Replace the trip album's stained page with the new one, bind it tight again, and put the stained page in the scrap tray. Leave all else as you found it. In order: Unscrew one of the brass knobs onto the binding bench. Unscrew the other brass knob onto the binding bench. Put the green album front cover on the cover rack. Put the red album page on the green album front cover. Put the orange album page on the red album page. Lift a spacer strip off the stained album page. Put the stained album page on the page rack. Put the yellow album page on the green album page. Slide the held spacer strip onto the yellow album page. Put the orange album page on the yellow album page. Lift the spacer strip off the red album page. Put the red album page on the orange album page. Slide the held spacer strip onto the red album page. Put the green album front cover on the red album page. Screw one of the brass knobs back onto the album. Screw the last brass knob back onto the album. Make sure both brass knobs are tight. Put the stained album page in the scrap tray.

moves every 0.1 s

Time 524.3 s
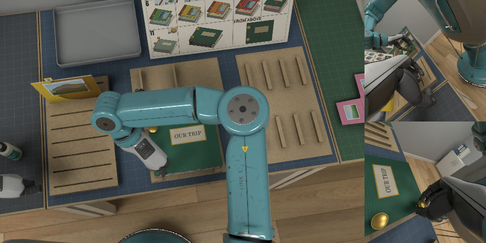C572 R485726295500600500571500430015t515530624i524560625m505560625e531661304 L405720275499600500401499486023t516480606i517427607m506456574e334667221

R501501500500488500500
R501501501500491500500
hold
hold
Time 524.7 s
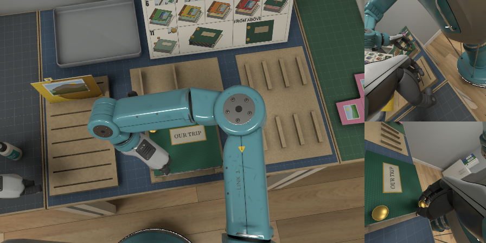C572 R485727296500600499580500440015t515530624i524560625m505560625e530660304 L405721275499600500401499486023t516480606i517427607m506456574e334667221

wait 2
R501500500
R502500500
R502501500
hold
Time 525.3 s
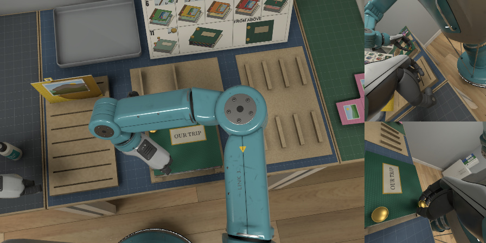C572 R486727296500600500580500440015t515530624i524560625m505560625e531660304 L405720275499600500401499486023t516480606i517427607m506456574e334667221

R500502499
R499503500
R499503500
R500503500
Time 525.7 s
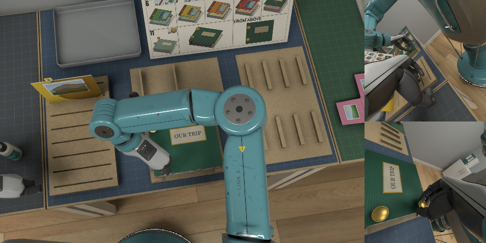C572 R486728296500600499580500440015t515530624i524560625m505560625e530661304 L405721275499600500401499486023t516480606i517427607m506456574e334667221

R500503500
hold
hold
R500500500500509500500t500517495
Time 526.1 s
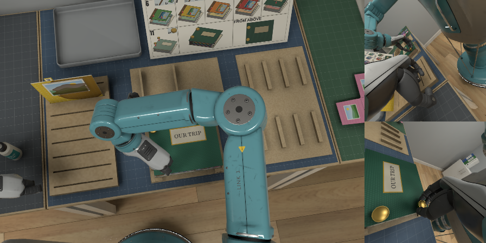C572 R486729296500600499580500440015t515530624i524560625m505560625e530661304 L405720275499600500401499486023t516480606i517427607m506456574e334667221

R500500500500520500500
R500500500500532501500m501492496e517501499
R499500500500541501500
R499500500500545500500e529502497
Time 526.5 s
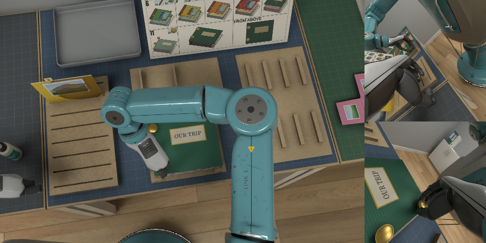C572 R486729296499600500547500412015t514530624i524560625m507560625e537662304 L405720275499600500401499486023t516480606i517427607m506456574e334667221

R499500500500546500500t502520494i498490497m499490496
R500500500500546500500t502519494i498491497m499491496e536500493
R500500500500546501500t503521493i498489496m499489496
R500501499500546501500t502517495i498491497m500491497e538498487
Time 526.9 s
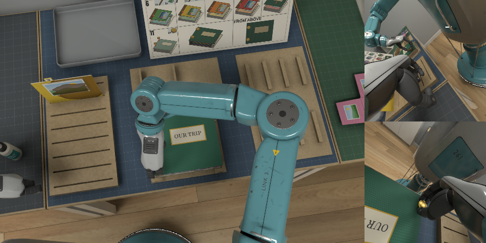C572 R486729296499600500481500402015t514530624i524560625m506560625e552663301 L405721275499600500401499486023t516480606i517427607m506456574e334667221

R500501499500546500500t503519493i498490496m500490495
R500501500500545500500t502518494m500491496e536494483
R500501500499545501500t503521492i498490496m499489495
R500501500500546501500t504524491i498489496e530488481
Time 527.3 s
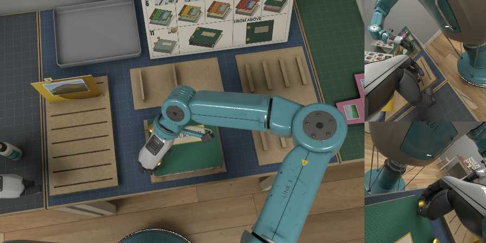C572 R486729295499600501424500435015t513530624i524559625m507560625e567661294 L405721275499600500401499486023t516480606i517427607m506456574e334667221

R500501500500545500500t504525491m499488495
R500501500500539500500i497488496
R500501500500532500500e505476490
R500500500500529500500 Le500500500
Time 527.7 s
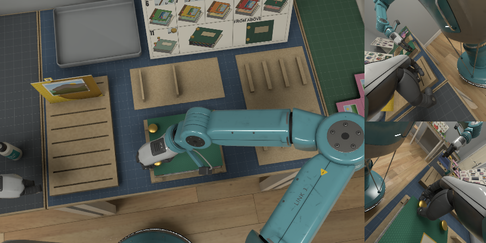C572 R486729295500600501401500488014t514530624i524560625m506560625e574652288 L405720275499600500401499486023t516480606i517427607m506456574e334666221

R500501499499528500500e504494495
R500501499499529500500e511516496 Le499506500
R500500499499529500500e512528497
R500501500500528500500
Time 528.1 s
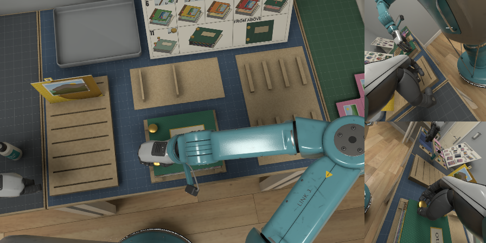C572 R486729295500600501404500529014t513530624i524559625m506560625e577655286 L405720275499600500401499486023t516480606i517427607m506456574e334667221

R500501501500526500500
R500501501500518500500
R500501501501509500500
hold
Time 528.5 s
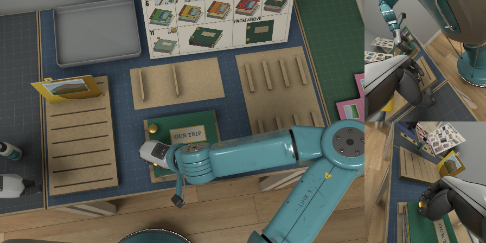C572 R486729295499600501415499553014t513530624i524559625m506560625e577661287 L405721275499600500401499486023t516480606i517427607m506456574e334667221

Rt505521493i498490496m500490495
Rt505524492i498488496m500489495
Rt504518495i498491497m500492497
Rt500505499i499497499m500498499
Rt499500500i500501500m500501500
